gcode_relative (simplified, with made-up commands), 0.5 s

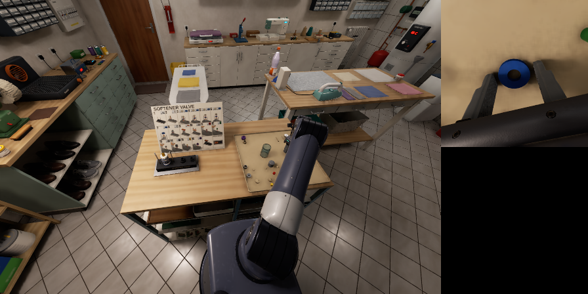R 571 -392 19, -1 0 -100, 33 -94 0, 50. Base. Head -8 49. Camera 19 140 754, 65 -10 -75, -15 -99 0

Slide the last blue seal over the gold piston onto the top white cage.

G91 G1 X0.1 Y0.3 Z-0.9 A0.0 B0.0 C0.0 S30.0
